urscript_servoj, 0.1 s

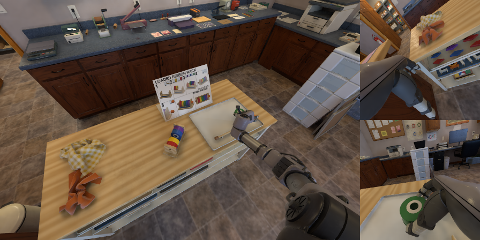R joints -4 46 65 -16 -58 152, 385 -789 67, 56 -44 -70, -55 -83 8, 63, tips 17 -5 123, 23 75 126, 5 72 127, -20 145 97, -44 122 86. L joints -34 50 127 19 -50 37, 352 400 64, 0 0 -100, -100 0 0, 96, tips 15 12 123, 26 -105 124, 5 -106 125, -16 -106 122, -40 -102 103. Torso joints 439. Base. Head -42 52. Camera 216 -50 786, 46 -41 -79, -67 -74 0
servoj([-0.0695, 0.7962, 1.1430, -0.2816, -1.0081, 2.6469]) # right
rq_move(87) # right
set_thumb([0.017, -0.005, 0.123]) # right
set_index([0.023, 0.075, 0.126]) # right
set_middle([0.005, 0.072, 0.127]) # right
set_ring([-0.020, 0.145, 0.097]) # right
set_little([-0.044, 0.122, 0.086]) # right
servoj([-0.6018, 0.8795, 2.2094, 0.3258, -0.8751, 0.6404]) # left
rq_move(0) # left
set_thumb([0.015, 0.012, 0.123]) # left
set_index([0.026, -0.105, 0.124]) # left
set_middle([0.005, -0.106, 0.125]) # left
set_ring([-0.016, -0.106, 0.122]) # left
set_little([-0.040, -0.102, 0.103]) # left
set_torso([0.439])
set_base([0.000, 0.000, 0.0000])
set_head([-0.7331, 0.9085])

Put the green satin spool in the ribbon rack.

servoj([-0.1002, 0.8114, 1.2325, -0.2968, -1.0548, 2.5854]) # right
rq_move(126) # right
set_thumb([0.016, 0.003, 0.123]) # right
set_index([0.022, 0.069, 0.125]) # right
set_middle([0.005, 0.066, 0.125]) # right
set_ring([-0.020, 0.146, 0.096]) # right
set_little([-0.044, 0.122, 0.085]) # right
servoj([-0.6024, 0.8795, 2.2097, 0.3247, -0.8752, 0.6409]) # left
set_base([0.000, 0.000, -0.0002])
